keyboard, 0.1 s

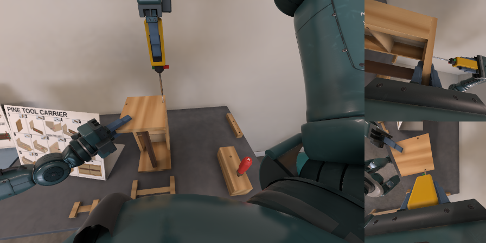R -70 108 399, 0 100 0, -10 0 99, 42. L -178 299 301, 64 0 77, 0 -100 0, 15. Base. Head -26 45. Camera 591, 0 70 71, 100 0 0

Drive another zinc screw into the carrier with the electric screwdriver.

R> a1 f1 s1 x10 L> x15
